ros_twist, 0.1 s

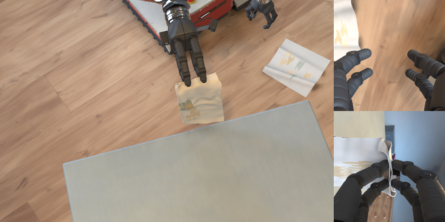R 863 -529 1025, 92 -38 -14, 13 -5 99, 0, tips 19 -5 148, 18 11 148, -18 9 148, -18 -7 148. L 429 130 172, 0 0 -100, -95 -31 0, 57, tips 18 36 147, 18 -37 147, -18 -37 146, -18 37 146. Camera 1357 -884 2164, -37 20 -91, 58 81 -6

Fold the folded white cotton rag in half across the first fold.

right_twist: {linear: {x: -0.087, y: 0.001, z: -0.070}, angular: {x: 0.00, y: 0.00, z: 0.00}}
right_gripper: {position: 0.000}
right_thumb: {thumb_x: 0.000, thumb_y: 0.000, thumb_z: 0.000}
right_index: {index_x: 0.000, index_y: 0.000, index_z: 0.000}
right_middle: {middle_x: 0.000, middle_y: 0.000, middle_z: 0.000}
right_ring: {ring_x: 0.000, ring_y: 0.000, ring_z: 0.000}
left_twist: {linear: {x: 0.000, y: 0.000, z: 0.000}, angular: {x: 0.00, y: 0.00, z: 0.00}}
left_gripper: {position: 0.057}
left_thumb: {thumb_x: 0.000, thumb_y: 0.000, thumb_z: 0.000}
left_index: {index_x: 0.000, index_y: 0.000, index_z: 0.000}
left_middle: {middle_x: 0.000, middle_y: 0.000, middle_z: 0.000}
left_ring: {ring_x: 0.000, ring_y: 0.000, ring_z: 0.000}
